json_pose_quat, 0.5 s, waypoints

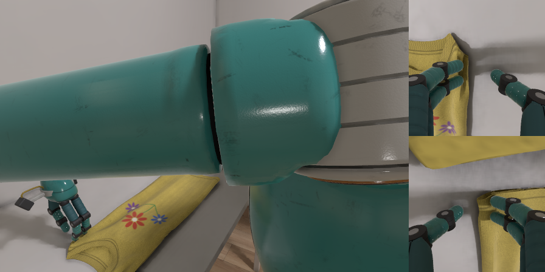R 520 -206 808, -13 0 -99, -99 0 13, 35, tips 0 -27 146, 12 25 147, -12 25 147. L 533 168 810, -12 0 -99, 99 0 -12, 35, tips 0 27 146, 12 -26 146, -12 -26 147. Base. Camera 35 423 1229, 44 -82 -37, -88 -47 -1
{"right": {"position": [0.520, -0.206, 0.808], "rotation": [0.046, 0.707, -0.705, -0.043], "gripper": 0.035, "thumb": [0.000, -0.027, 0.146], "index": [0.012, 0.025, 0.147], "middle": [-0.012, 0.025, 0.147]}, "left": {"position": [0.533, 0.168, 0.810], "rotation": [0.045, -0.706, -0.705, 0.042], "gripper": 0.035, "thumb": [0.000, 0.027, 0.146], "index": [0.012, -0.026, 0.146], "middle": [-0.012, -0.026, 0.147]}, "base": [0.000, 0.000, 0.000]}

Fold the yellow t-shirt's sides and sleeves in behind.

{"right": {"position": [0.532, -0.206, 0.816], "rotation": [0.009, 0.708, -0.706, -0.009], "gripper": 0.046, "thumb": [0.000, -0.032, 0.146], "index": [0.012, 0.031, 0.147], "middle": [-0.012, 0.031, 0.147]}, "left": {"position": [0.545, 0.168, 0.818], "rotation": [0.009, -0.708, -0.706, 0.009], "gripper": 0.046, "thumb": [0.000, 0.031, 0.146], "index": [0.012, -0.031, 0.146], "middle": [-0.012, -0.031, 0.147]}}
